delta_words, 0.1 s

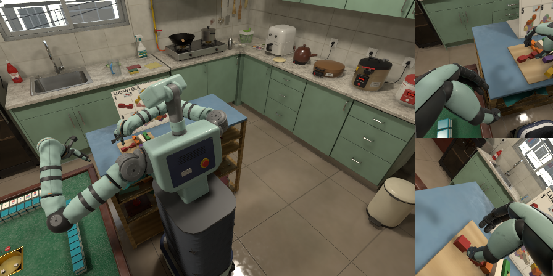R -508 815 1003, -8 99 13, -68 -15 72, 38, tips 12 14 104, 18 64 105, 4 65 105. L -589 746 789, 59 79 18, 64 -32 -70, 38, tips 12 -14 104, 18 -64 105, 3 -64 105. Base. Camera 927, -1 62 78, 100 1 0

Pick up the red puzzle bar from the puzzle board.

R right 2 down 8 near 3 tipaway 0 open 1t500500500i500500500m500500500 L right 11 up 12 away 57 tipaway 4 cw 10 tipright 3 open 1t500500500i500500500m500500500 B500500500
